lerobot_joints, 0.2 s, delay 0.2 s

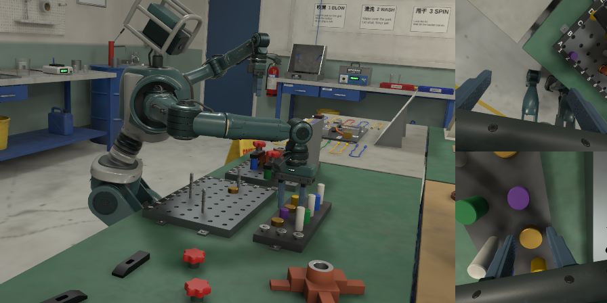R joints 95 78 -98 86 -89 87 -54, 434 -508 37, 0 0 -100, -88 48 0, 44. L joints 110 46 -76 97 -71 115 -123, 425 225 264, 0 0 -100, 0 -100 0, 110. Torso joints 280. Base. Camera 139 -1678 467, 9 97 -24, 99 -8 7
{"right_j1.pos": 95.1, "right_j2.pos": 77.8, "right_j3.pos": -97.9, "right_j4.pos": 85.7, "right_j5.pos": -88.7, "right_j6.pos": 87.2, "right_j7.pos": -53.8, "right_grip.pos": 40, "left_j1.pos": 110.0, "left_j2.pos": 46.4, "left_j3.pos": -76.4, "left_j4.pos": 97.4, "left_j5.pos": -71.0, "left_j6.pos": 115.3, "left_j7.pos": -123.0, "left_grip.pos": 100, "t1.pos": 279.7, "forward.pos": 0.0, "left.pos": 0.0, "turn_left.pos": 0.0}

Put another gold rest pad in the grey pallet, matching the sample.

{"right_j1.pos": 94.8, "right_j2.pos": 78.1, "right_j3.pos": -98.1, "right_j4.pos": 86.0, "right_j5.pos": -88.9, "right_j6.pos": 86.7, "right_j7.pos": -53.7, "right_grip.pos": 35, "left_j1.pos": 110.0, "left_j2.pos": 46.4, "left_j3.pos": -76.4, "left_j4.pos": 97.4, "left_j5.pos": -71.0, "left_j6.pos": 115.3, "left_j7.pos": -123.0, "left_grip.pos": 100, "t1.pos": 279.7, "forward.pos": 0.1, "left.pos": 0.1, "turn_left.pos": 0.0}
